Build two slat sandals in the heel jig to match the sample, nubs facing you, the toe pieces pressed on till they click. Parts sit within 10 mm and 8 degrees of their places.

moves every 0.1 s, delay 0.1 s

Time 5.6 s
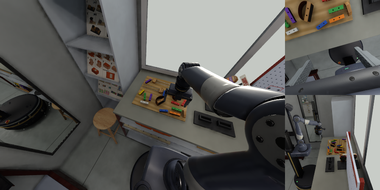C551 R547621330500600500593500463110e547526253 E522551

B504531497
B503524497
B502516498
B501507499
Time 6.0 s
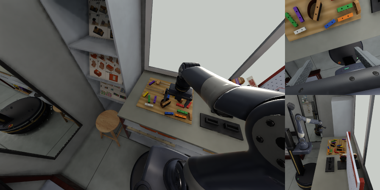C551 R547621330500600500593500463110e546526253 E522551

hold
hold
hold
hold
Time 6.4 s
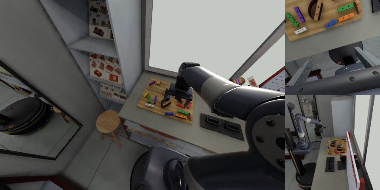C551 R547621330500600500593500463110e545526254 E522551

E490498
E465492
E432484
E406477
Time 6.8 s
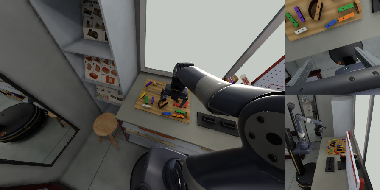C550 R539621334500600500595500470110e543527257 E517550

E395475
E405477
E434484
hold
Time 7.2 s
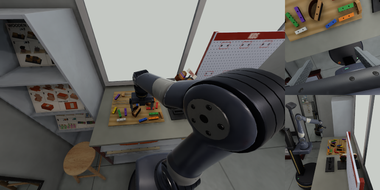C544 R493623340500600500599500512110e528529272 E493544

hold
hold
hold
hold
hold
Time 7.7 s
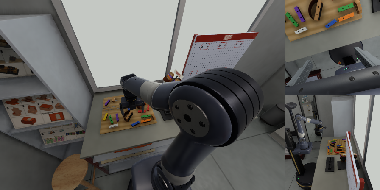C543 R484624339500600500598500520110e524529274 E488543

R493506510500500500460
R485513521501500500460
R477519531503500501460
R474521536506501501500
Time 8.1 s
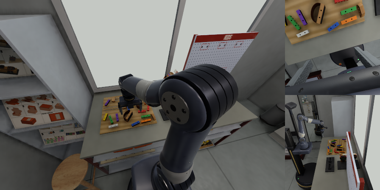C543 R479628346500600501598500520110e521530280 E488543

R473521538509501502500
R473519539511500502460
R473520539511500502460
R472522538511501503462
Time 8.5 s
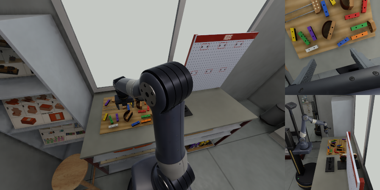C543 R467637362499599513598499519085e511535293 E488543

R472522538512501503500
R473521539512500503500
R473521540512500503500
R474520540511501502500
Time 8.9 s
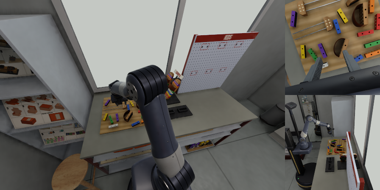C543 R455647379495596529598499518052e501542304 E488543

R473520540511501502500
R473520540512501503500
R473520540512500503500
R473520540512500502500
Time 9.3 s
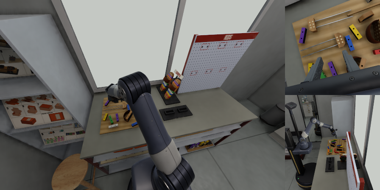C543 R443656397493590544599499516052e491554315 E488543

R473519540512501502500
R474518540511501503500
R473519541511500503500
R473520541510500502500
